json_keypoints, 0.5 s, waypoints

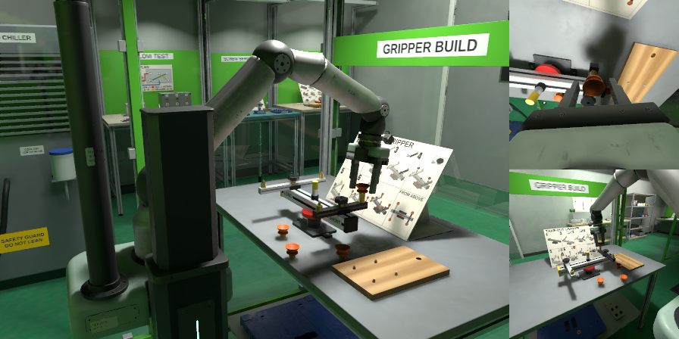R 29 -573 166, -5 16 -99, -96 -27 0, 56. Base. Camera -831 186 518, 87 -42 -26, -44 -90 -1
{"arm": {"points": [34.5, -592.8, 284.4, 65.2, -562.8, 166.1, -7.9, -583.1, 166.3]}, "base": [0.0, 0.0, 0.000]}

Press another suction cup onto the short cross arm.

{"arm": {"points": [-13.4, -511.9, 315.8, 16.9, -488.2, 196.0, -43.1, -534.6, 195.7]}, "base": [-0.6, 0.0, 0.000]}
